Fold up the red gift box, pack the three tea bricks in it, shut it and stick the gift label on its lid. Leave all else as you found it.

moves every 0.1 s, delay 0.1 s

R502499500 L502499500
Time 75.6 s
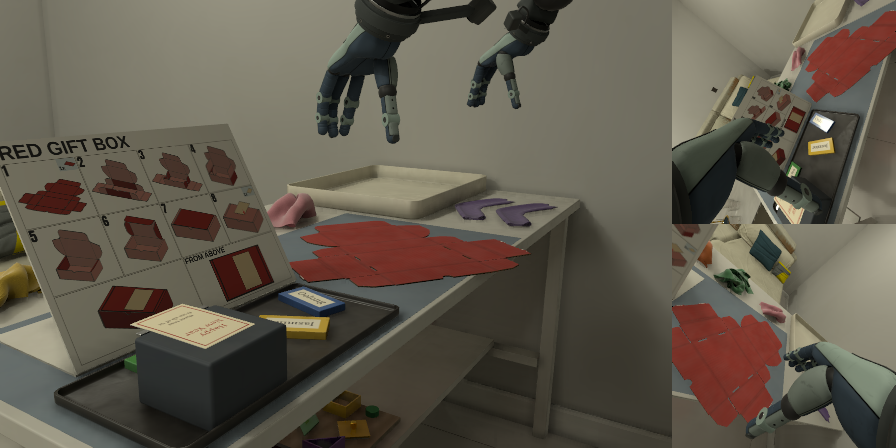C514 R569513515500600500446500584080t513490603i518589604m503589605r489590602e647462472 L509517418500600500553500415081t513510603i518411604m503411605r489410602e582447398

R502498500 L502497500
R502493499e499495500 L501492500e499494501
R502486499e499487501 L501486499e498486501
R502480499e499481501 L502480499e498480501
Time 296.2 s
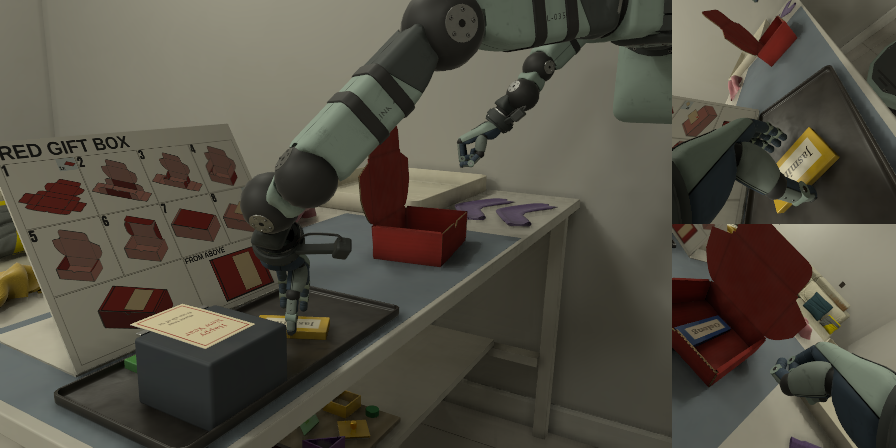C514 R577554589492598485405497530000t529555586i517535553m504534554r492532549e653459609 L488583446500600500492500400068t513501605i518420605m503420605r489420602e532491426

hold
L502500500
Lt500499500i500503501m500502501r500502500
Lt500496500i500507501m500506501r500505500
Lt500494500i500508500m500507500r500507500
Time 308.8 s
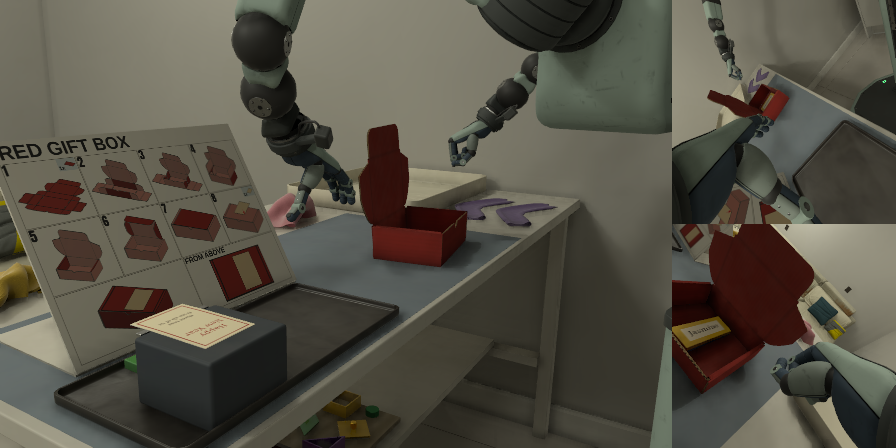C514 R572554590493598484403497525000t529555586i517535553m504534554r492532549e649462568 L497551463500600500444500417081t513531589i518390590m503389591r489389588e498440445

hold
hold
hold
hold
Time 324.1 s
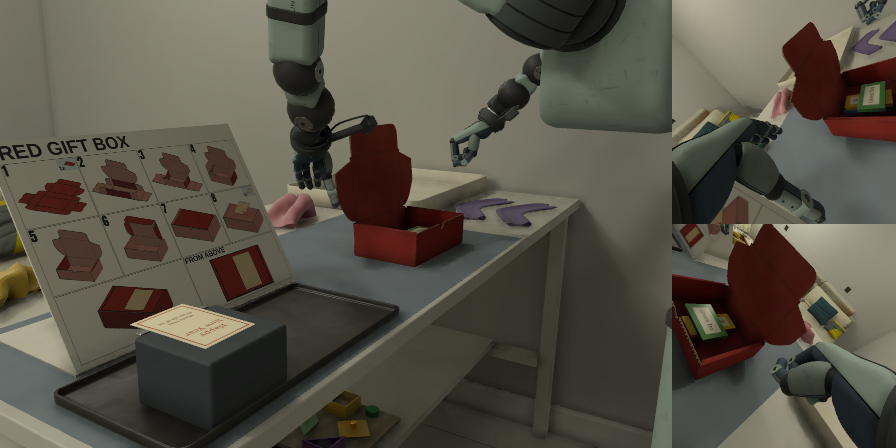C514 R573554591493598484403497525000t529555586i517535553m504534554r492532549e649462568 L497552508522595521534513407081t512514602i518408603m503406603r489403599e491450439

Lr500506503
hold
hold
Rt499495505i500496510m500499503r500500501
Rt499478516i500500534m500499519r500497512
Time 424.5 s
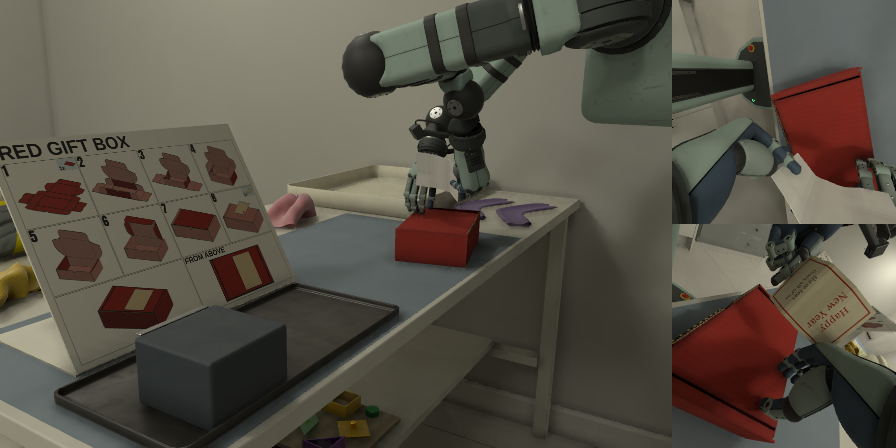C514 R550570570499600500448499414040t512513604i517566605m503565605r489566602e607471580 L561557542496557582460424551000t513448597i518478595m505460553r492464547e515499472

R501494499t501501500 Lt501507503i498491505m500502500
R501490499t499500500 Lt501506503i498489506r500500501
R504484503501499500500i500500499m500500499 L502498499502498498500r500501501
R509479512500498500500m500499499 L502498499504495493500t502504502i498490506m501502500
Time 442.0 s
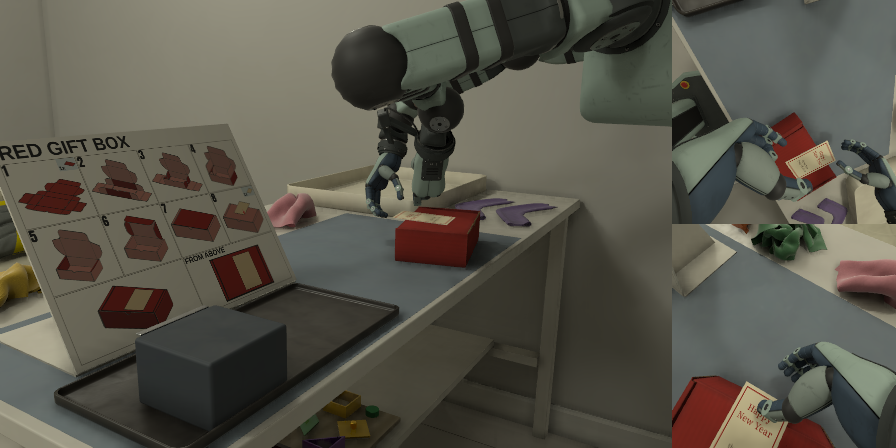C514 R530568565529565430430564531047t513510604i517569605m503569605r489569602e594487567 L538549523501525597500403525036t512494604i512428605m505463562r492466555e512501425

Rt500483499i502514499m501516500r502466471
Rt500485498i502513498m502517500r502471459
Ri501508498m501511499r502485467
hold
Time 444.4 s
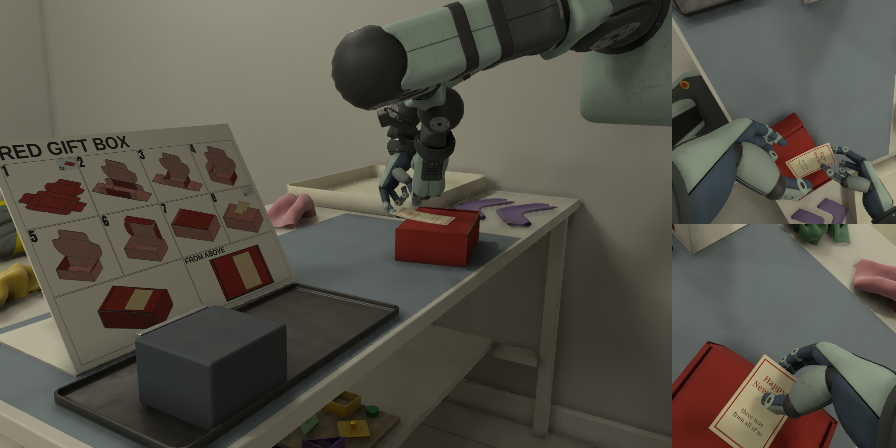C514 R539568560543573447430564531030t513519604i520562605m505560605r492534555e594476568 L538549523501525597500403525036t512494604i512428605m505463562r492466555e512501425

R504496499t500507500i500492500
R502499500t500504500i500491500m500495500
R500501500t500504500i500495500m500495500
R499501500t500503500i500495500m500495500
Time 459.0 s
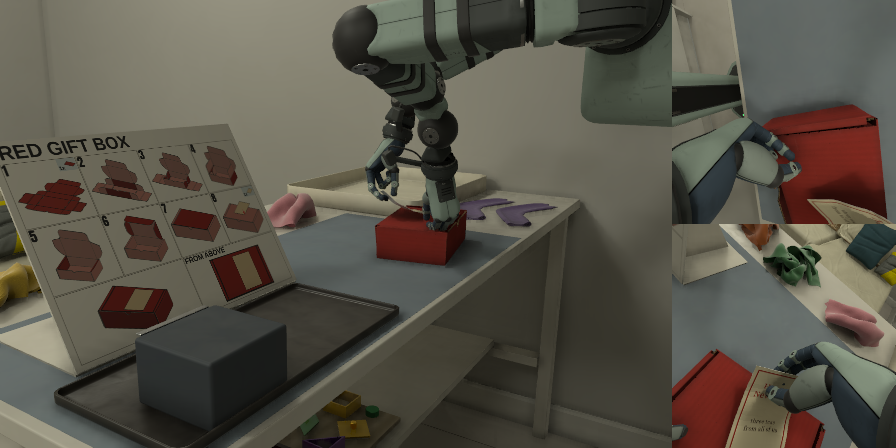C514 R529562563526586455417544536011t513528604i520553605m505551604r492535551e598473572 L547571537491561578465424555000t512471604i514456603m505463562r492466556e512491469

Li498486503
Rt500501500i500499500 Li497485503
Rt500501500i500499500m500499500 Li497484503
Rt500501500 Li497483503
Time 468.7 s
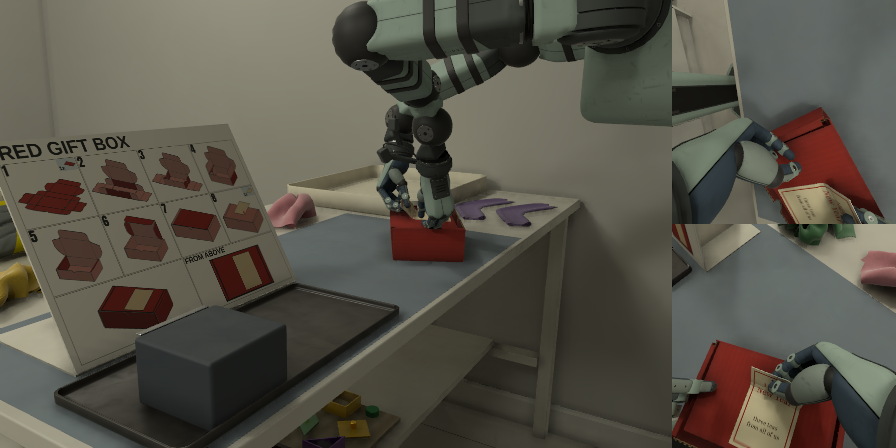C514 R538568563543562435429568519000t513534604i520545605m505544605r492536548e594486567 L544570539490562578465424556000t512471604i514455604m505463563r492466556e512489470

Rt502504498m500496498 Li499492502
R503497499t500502500i500500499m500499500 Li498491502
R505496498500500501500t499500500i500501500m500501500 Li498490502
R506495498500500502500i500502500m500501500 Li498489502
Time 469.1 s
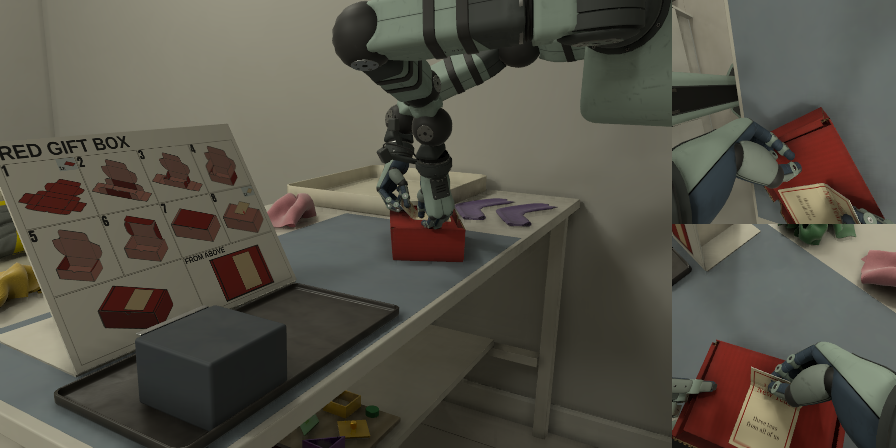C514 R538568563543562435430568519000t514534604i520544605m505544605r492536548e594486567 L544570539490562578465425556000t512471604i514454604m505463563r492466556e512489470

R507496498500500504500t500501500i500501500 Li498488502
R506497499501500509500t501500500e518496520
R506498499501500514500t501499500i500502500m500501500 Li498487502e500507498
R506500499501500518500t501496499i500505500m500505499
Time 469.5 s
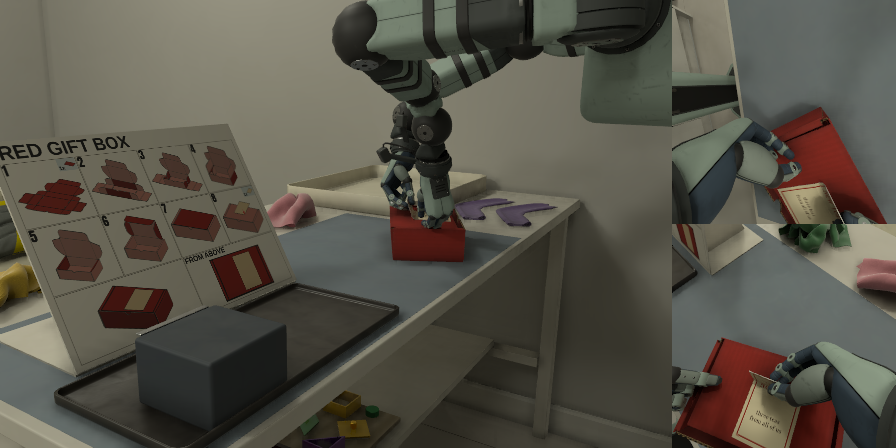C514 R540566563538566435425563519001t512532605i520545604m505546606r492536548e600482574 L544570539490562578465425556001t512471604i514453604m505463563r492466556e512489470

R505500499501500521500t501491499i500509500m500510499r500499503 Li498487503
R505501499501500522500t500490500i500510501m500514500r500499504 Li498486503
R505502500502500523500i500507501m500512500r500499505
R504503500502500524500i500504500m500507500r500499504 Li498485502
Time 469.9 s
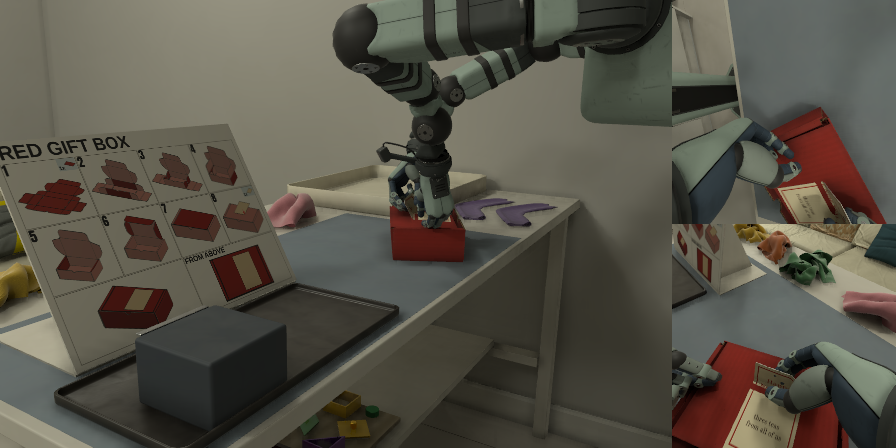C514 R541567562518575437410538520016t513525604i520554605m505554604r492535550e615483586 L544569539490562578466424556001t512471604i513452605m505463563r492466556e512490469

R504504499501500523500i500502500m500499500r500499504
R503503499501500521500m500496501 Li498484502
R502502500501500518500
R501502500501501511500
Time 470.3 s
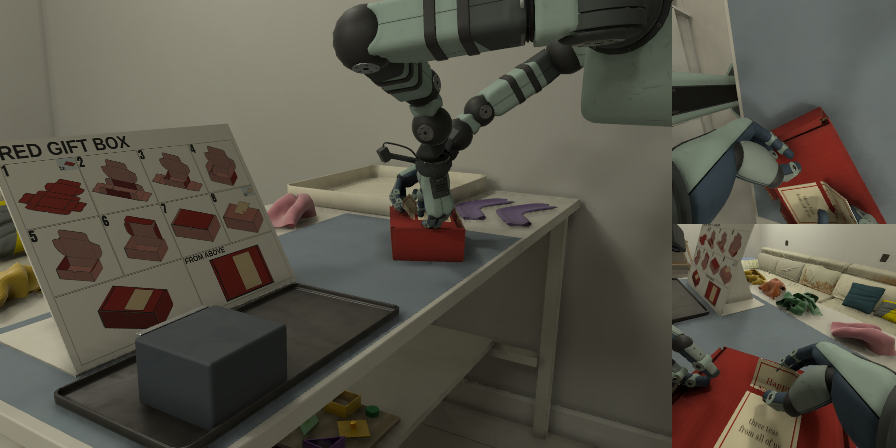C514 R542568562495578438403509520025t513522604i520558605m505560605r492534555e628490592 L544569539490562578466424556001t512471604i513452605m505463563r492466556e512490469

R501501500 Li497483502
R500499499500500501500i500499500
hold
Rt500499500i500501500m500501500 Li497483502
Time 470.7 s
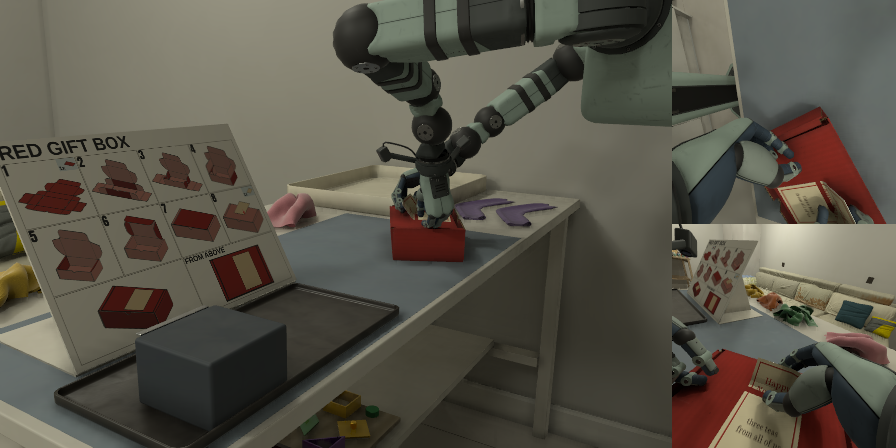C514 R542569563483578439402496521024t513521604i520558605m505557605r492534556e632493592 L544569539490562578466424556002t512471604i513452605m505463563r492466556e512490469

R500500501500500502500i500501500 Li497482503
R499500502500500504500t499498500m500502500
R498500503500500504500i500501500m500502500
R498500503500500504500 Li497481502
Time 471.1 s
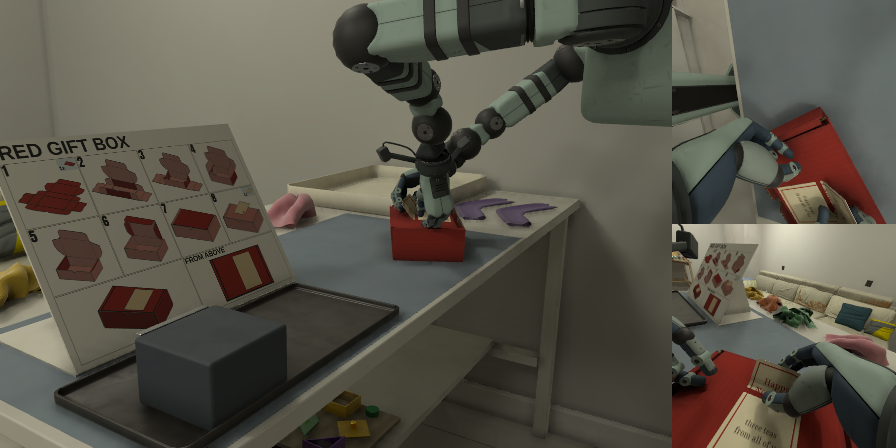C514 R541569563482577439402494521025t513521604i520559605m505558606r492534556e632494592 L544569539490562578466424556002t512471604i513451605m505463563r492466556e512490469

R498500503500500505500t500498500i500502500m500502500
R499500503501500505500
Li497480501
R500500500
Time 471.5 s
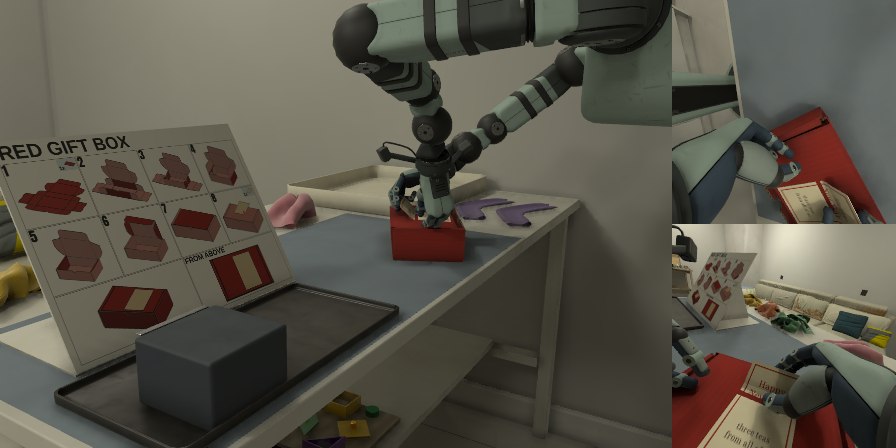C514 R540569564476576440403486521029t512519604i520560605m505560606r492534556e633496592 L544569539490562578466424555002t512471604i513451606m505463563r492466556e512490469

hold
R500500499 Li497480502
Li497480502
Li497479502
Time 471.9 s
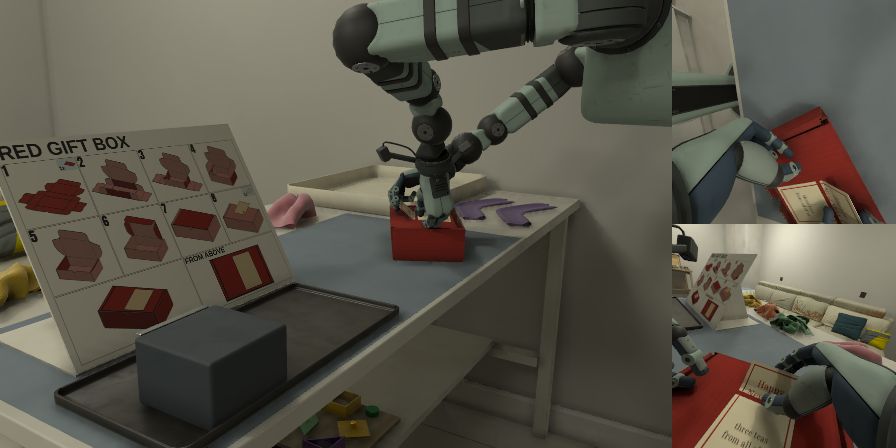C514 R540569565476576440403485521030t512518604i520561605m505561606r492534556e633496592 L544569539490562578466424555002t512471604i513451605m505463563r492466556e512490469

R499499500
R497499500
R495499500
R495499500
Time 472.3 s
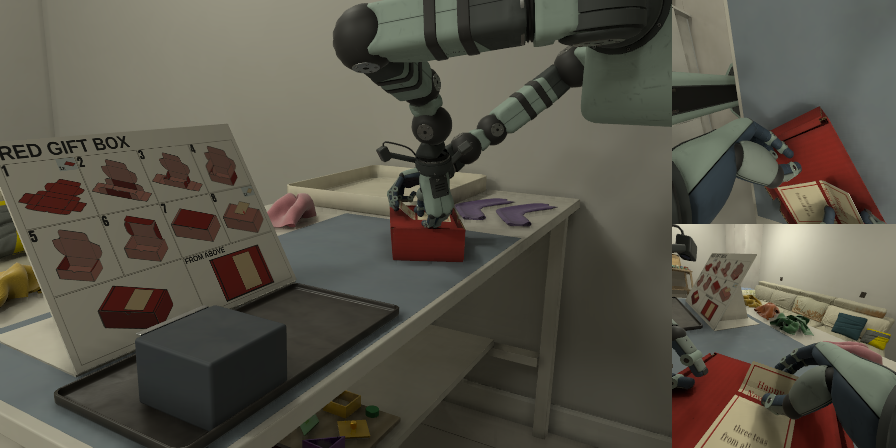C514 R539569565476576440403485521030t512518604i520561605m505561606r492534556e632496592 L544569539490562578466424555002t512471604i513451605m505463563r492466556e512490469

R495499499 Li497478502
R494499499
R495499500
R496499500
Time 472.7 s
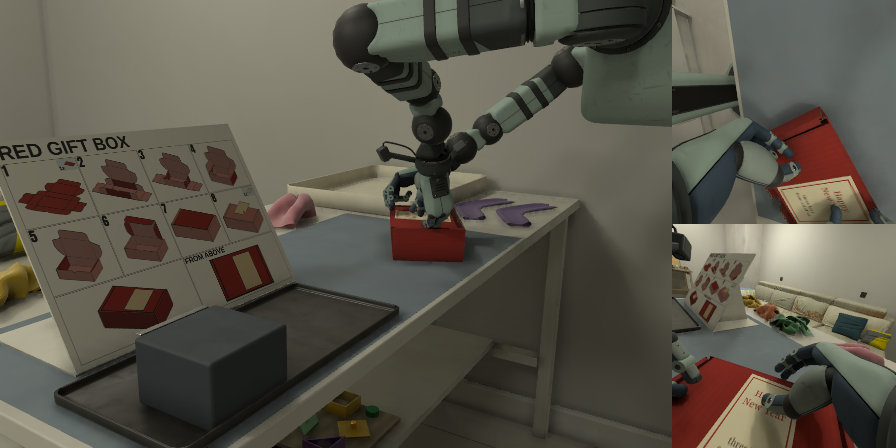C514 R537569565476576440403485521030t512518604i520561605m505561606r492534556e630496591 L544569539490562578466424555002t512471604i513451605m505463563r492466556e512490469

R498499500
Li497478502
hold
hold
R495501498 L501501499i497477502
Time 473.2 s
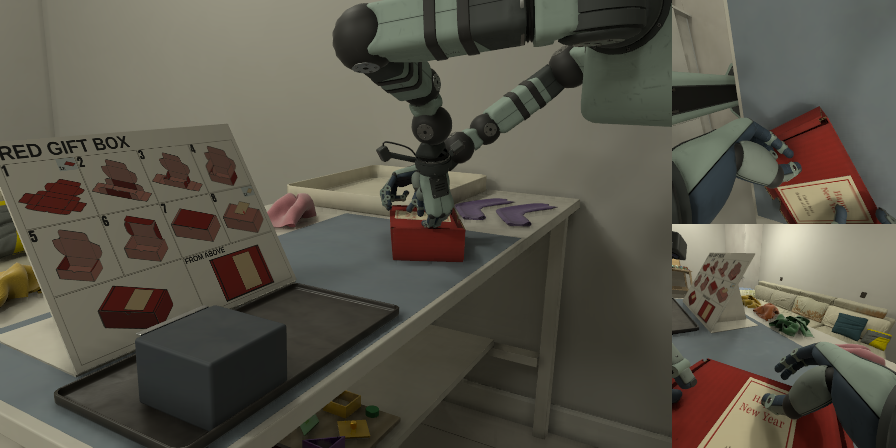C514 R536569565476576440403485521030t512518604i520561605m505561606r492534556e629496591 L544569539490561578466424555002t512471604i513450605m505463563r492466556e512490469

R490503497 L502497499
R492505497 L502492499
R497506499 L505487500i498482500
L522486507500503506500i498488499
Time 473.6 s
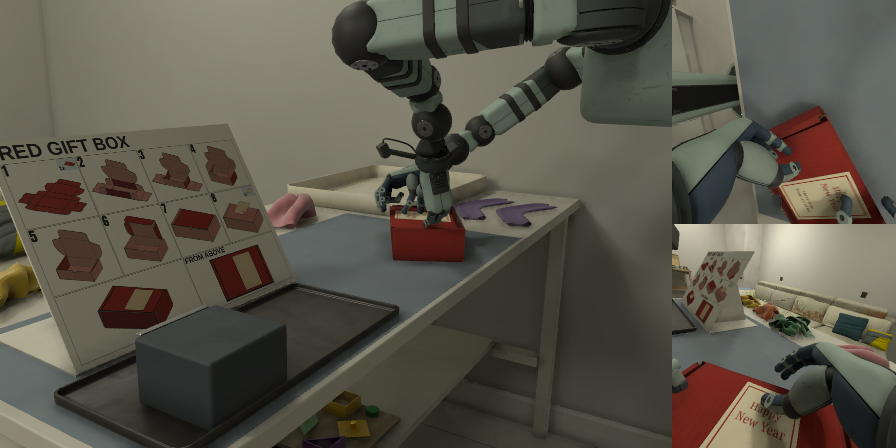C514 R532570564476576440403485521031t514517605i520561605m505561606r492534556e627497590 L544567540490562578466424555007t512471604i512441607m505463563r492466556e512489469

R501504497500500499500 L540487516500507513500i500498499
R500497497499500495500t496500500 L550490522500509517500i501511500
R498492496499500489500 L551497522500509517500i502515499
R495492493499500483500 L539514516501506513500i501514499
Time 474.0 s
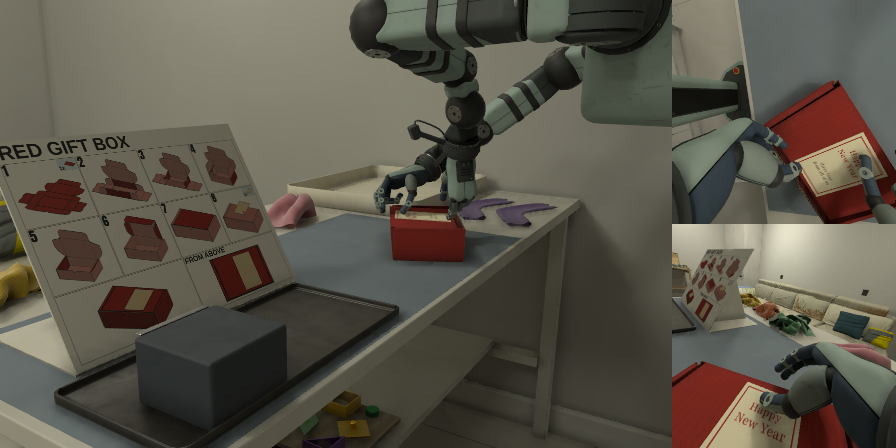C514 R532570564478576439403489521030t514518604i520561605m505561606r492534556e625497589 L558562545487560579482420558011t512472604i511433607m505463562r492466556e520484487

R494498488499500477500 L524529509501504509500i501510499
R492504487499500473500t501500500 L509530502i500506499
R491506487498500472500 L500522499
R494506489498500474500 L496512498
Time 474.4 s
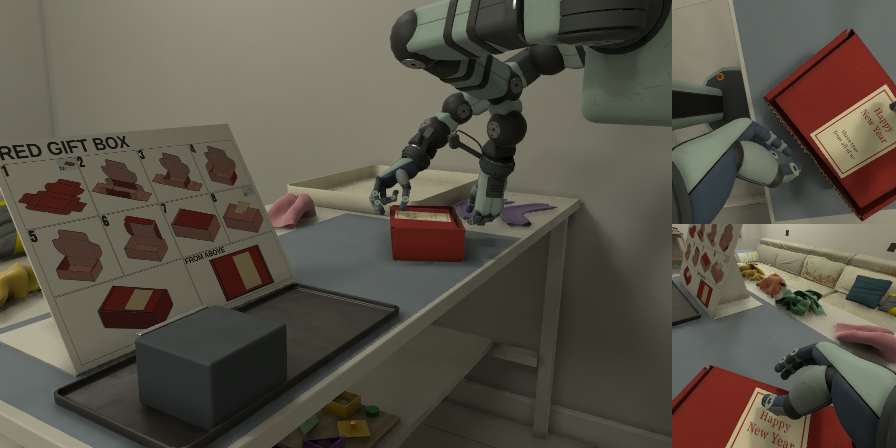C514 R531569561499578438403515520030t512518604i520561605m505561606r492534556e613489584 L570570551484558580498419558004t512472604i513447606m505463562r492466556e534489501

R498507492499500476500 L495504499i500501500
R501505495499500480500 L495500500
R503504497500500486500 L496499500
R505502498500500493500
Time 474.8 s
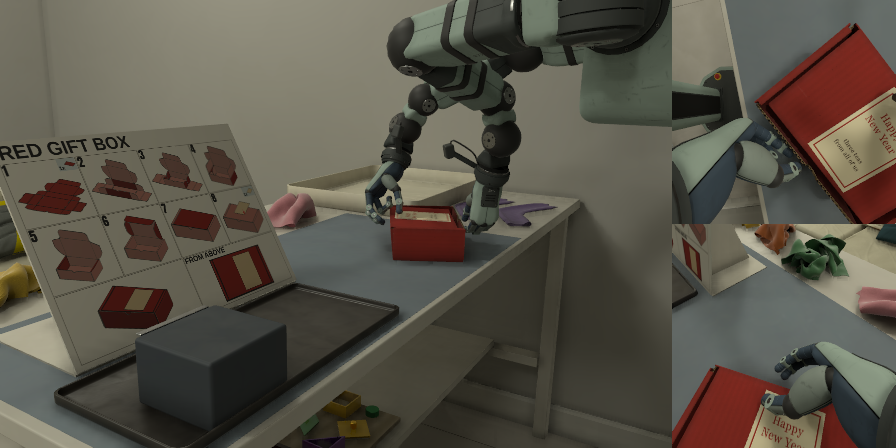C514 R529571558527571435416550520030t513518604i520561605m505561606r492534556e597489570 L568574551485558580498419558003t512471604i513449605m505463562r492466556e533491500

R507501499
R507500500
R506499499
R506499498 L500500499
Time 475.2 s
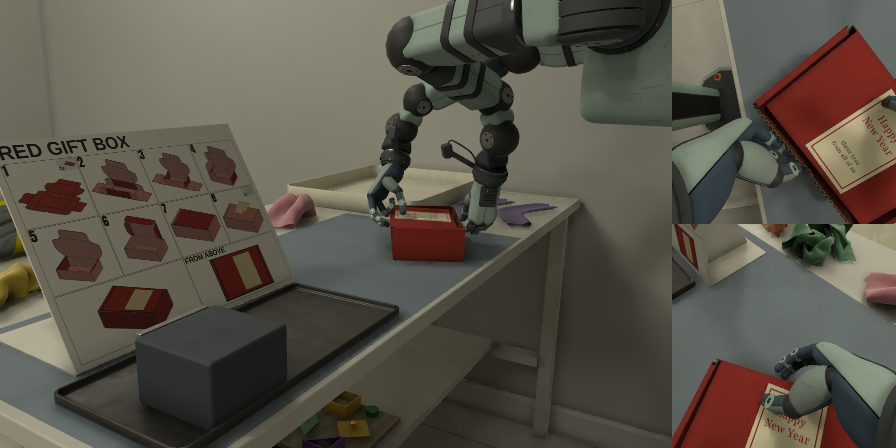C514 R532572557533568435421558520030t513518604i520561605m505561606r492534556e595489569 L567574551485558580498419558003t512471604i513450605m505463562r492466556e533491500

R506500498
R506500498
R507501498 Lt502500501
Rm500499499
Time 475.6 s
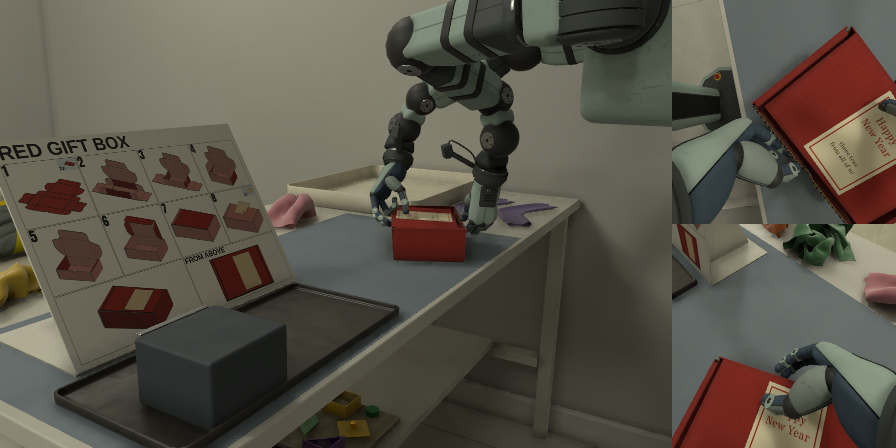C514 R533572557533569435420557520031t513518604i520561605m505562606r492534556e597488570 L567574551485558580498419558003t511471604i513450605m505463562r492466556e533491500

Rm500498499 Lt503500501
hold
hold
R504501499m500497499
R505501499 L499500500t503500500
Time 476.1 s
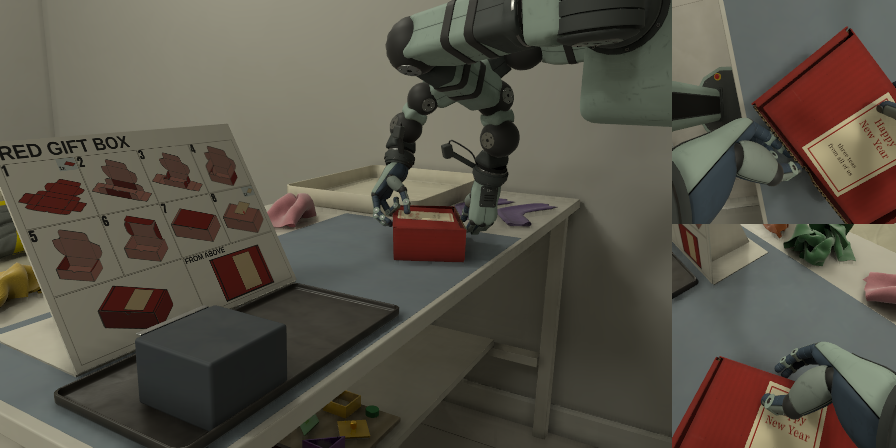C514 R534572557533569436420557519031t513518604i520561605m505563605r492534556e597487571 L567574551485558580498419558003t511472605i513450605m505463562r492466556e533491500

R505501498 Lt504500500
R505501498m499496500
R505501498 Lt504501499
R503500498500500500500m499495499 L499500500
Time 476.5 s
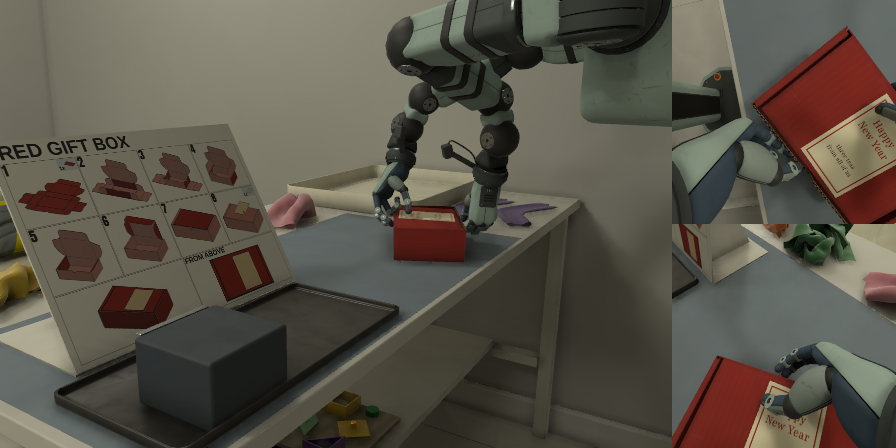C514 R534572557533569436420557520031t513518604i520561605m506563605r492534556e598487572 L567574551485558580498419558003t512472605i513450605m505463562r492466556e533491500

R498495500500500505500
R494489501500499511500m499494499 L500499499t504500500
R497482503501495517500m500495499e522496520 L506494497501500500500t502500500i500501500
R503479503502490521500t500498500i500502500m500499500 L513486493503501499500t500495499i501507498m500500499r500500499e499498499
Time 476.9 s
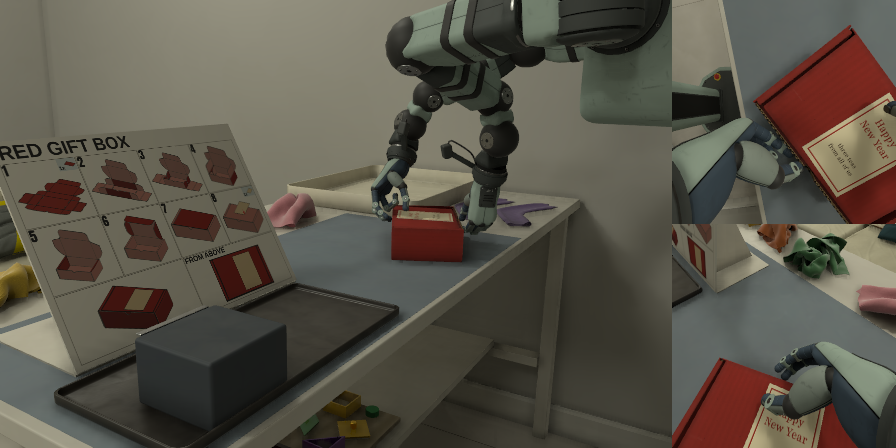C514 R532569558527572436414548518029t513518604i520561605m505559605r492534556e601486575 L567574551484558580498419558003t515472604i513450605m505463562r492466556e533491500

R505485503504483519500t500496500i500504500m501506500 L512472485506502497500t499489497i502512496m500500497r500500497e486491490
R504494501505477515500i500504500m500507501 L505460476509503495500t499488496i502512495m500500498
R503499499505473512500 L490457469510504491500t499502501i500496501r500500499
R502500498505473512500 L477461465508504488500t499527504i498471504m500500501r500500501
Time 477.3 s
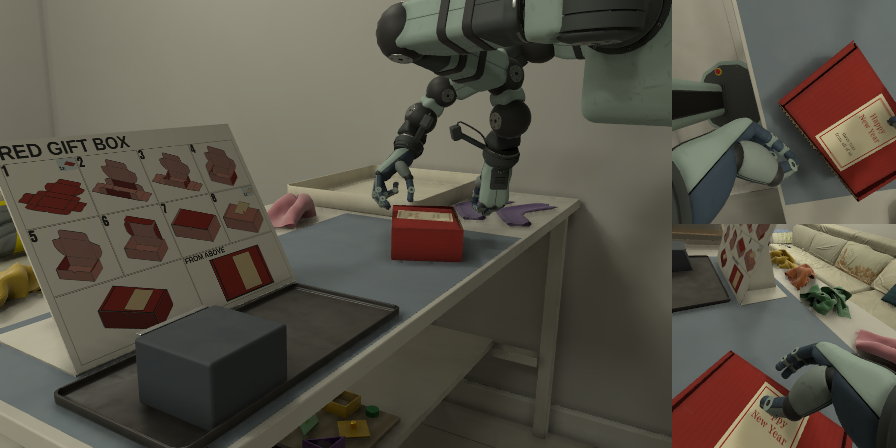C514 R534565560523582447403523494037t513515604i520564605m505564605r492534556e608483581 L571561544491550586495413550000t514466602i514458603m505463560r492466553e528486496

R502499499505473512500m500501500 L469466465505503486500t499540502i497456501m500500502r500500502
R504499501505473511500 L469471468504503487500t500537499i499462498
R505499501505473512500 L477479475503503490500t500523496e477498428
R506500500505473512500 L486486483502502493500i501493498e489502450
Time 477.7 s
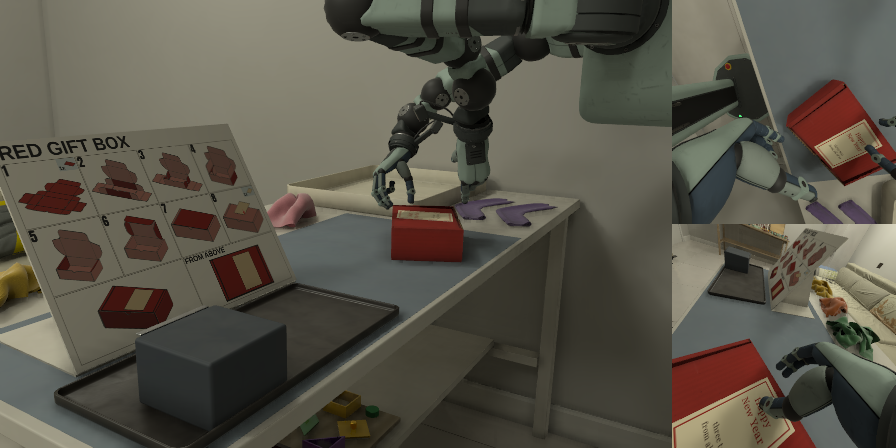C514 R535565560526590464410509457038t513514604i520565605m505565605r492534556e605483579 L558547530503544590480412543053t513504605i512415605m505463562r492466555e510479465

R507500501505473512500 L494493493t500504499
R507500502506473512500
R506500502506473512500
R506500501505474511500
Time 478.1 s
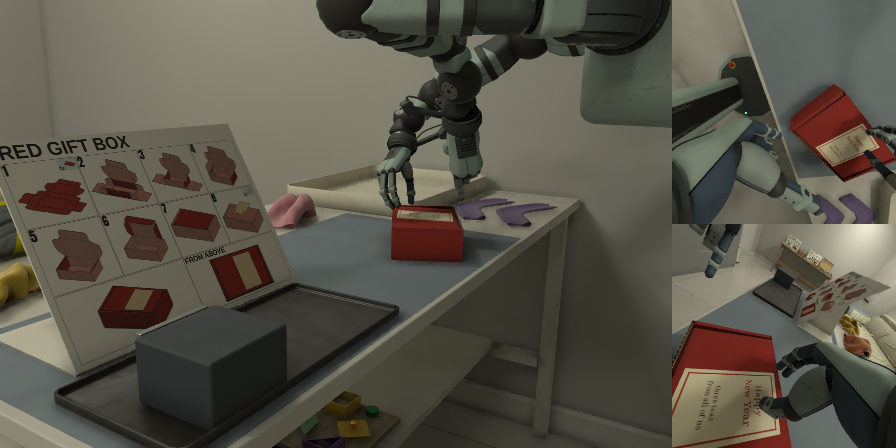C514 R537566562520596482434500425038t513514604i520565605m505565605r492534556e602482576 L555545527506542590477412543061t513511603i513411604m505463562r492466555e507480451

R507500500505473511500
R507500500505473511500
R507500501505474512500
R507502501505476511500
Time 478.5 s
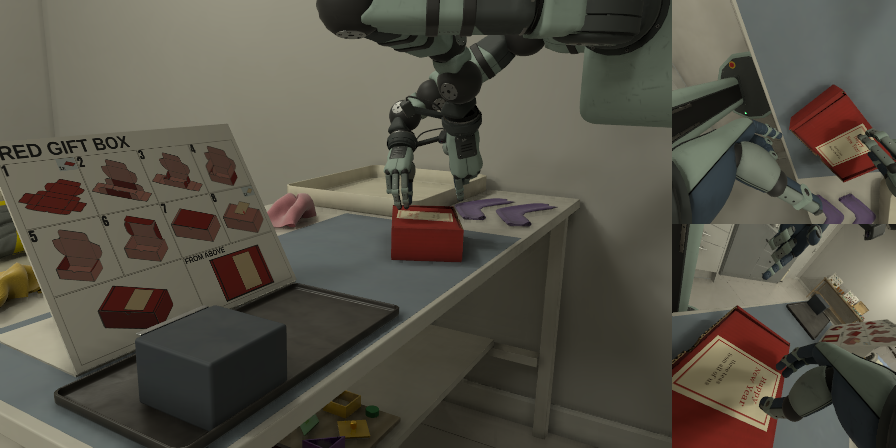C514 R538566562508599495469498405038t513514604i520565605m505565605r492534556e599480573 L555545527506542590477413543061t513511603i513411604m505463562r492466555e507480452

R506507500503484507500
R504512500501493503500
R503511500
R502508499
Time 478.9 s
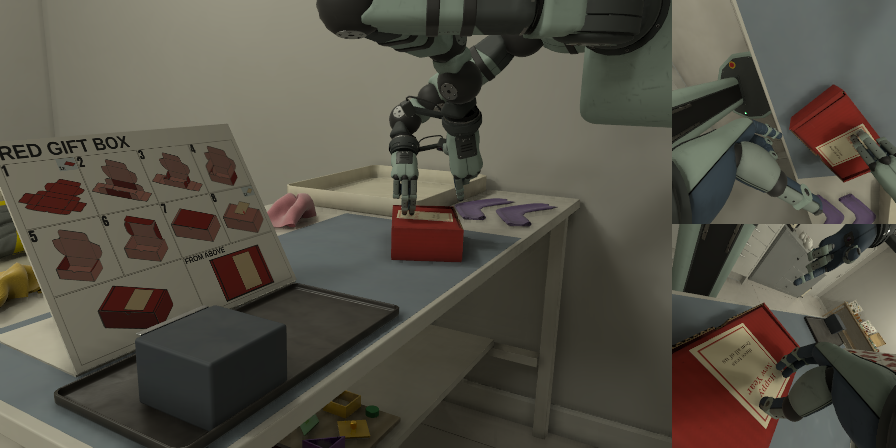C514 R540570563500600499488499401038t513514604i520565605m505565605r492534556e597481571 L555545527506542590477413543061t513511603i513411604m505463562r492466555e507480452

R502506499
R502508499
R502508500
Rm500501501
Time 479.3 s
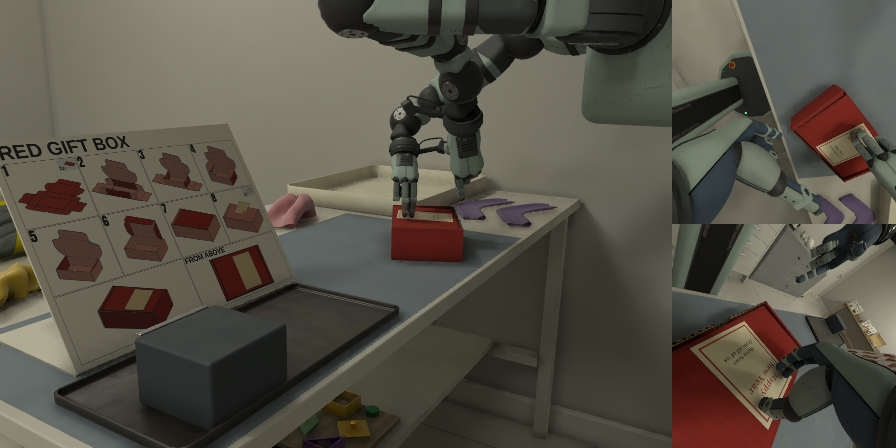C514 R540570563499600500488500401039t513513604i520565605m505564605r492534556e597482571 L556545527506542590477412543061t513511603i513411604m505463562r492466555e507480452

R502502501
R503497501
R511493500m500502501
R520491498
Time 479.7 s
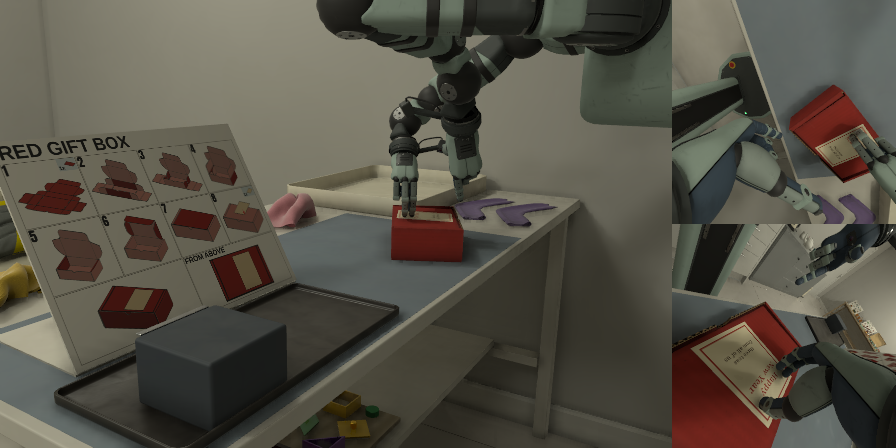C514 R540570563500600499488499401039t513514604i520565605m505565605r492534556e597482571 L555545527506543590477413543061t513511603i513411604m505463562r492466555e507480452

R524496496m500500499
R522503496m500499500
R513508498m500499500
R505510499
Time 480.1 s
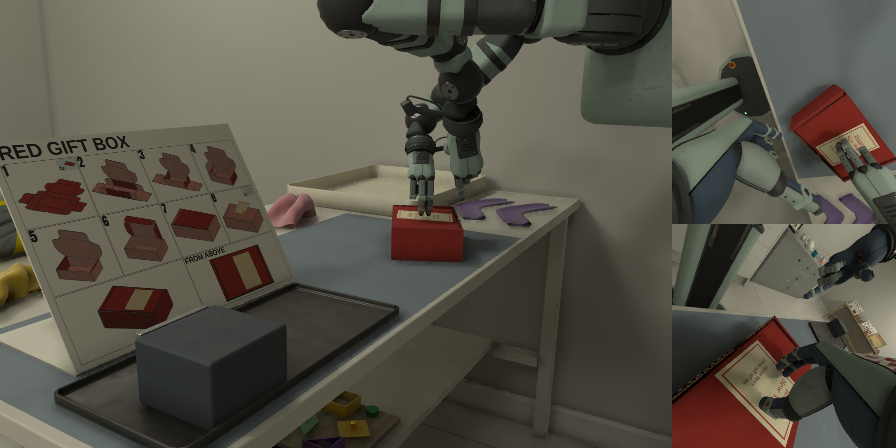C514 R549569562500600499488499401039t513514604i520565605m505565605r492534556e601474575 L556545527506542590477412543061t513511603i513411604m505463562r492466555e507480452

R501508499
R502508500
R502508500
hold
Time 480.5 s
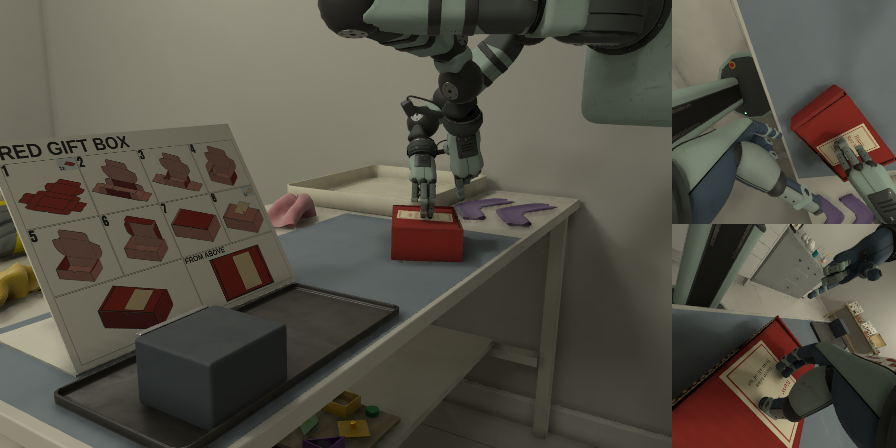C514 R549571562499600499488499401039t513513604i520565605m505564605r492534556e601475575 L556545527506542590477412543061t513511603i513411604m505463562r492466555e507480452

R502503500500500499500m500501501
R503498500
R511495499
R520494498m500501501e512487509
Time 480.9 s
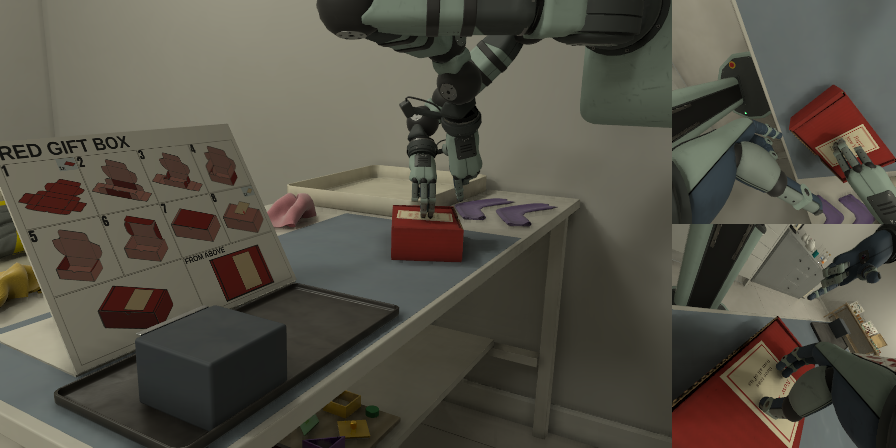C514 R550570562500600500488500401039t513514604i520565605m505565605r492534556e601474575 L555545527506543590477413543061t513511603i513411604m505463562r492466555e507480452

R523497497e511490509
R521502497m500500499
R513507498m500499499
R504509499
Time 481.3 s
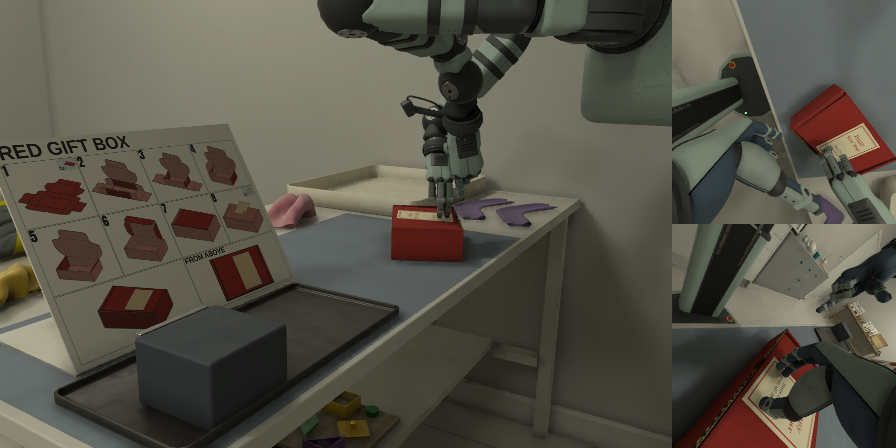C514 R558570561500600500488500401039t513514604i520565605m505565605r492534556e605469578 L556545527506542590477412543061t513511603i513411604m505463562r492466555e507479452

R500508499
R501509499
R501509500m500501501
R501508500t499501500
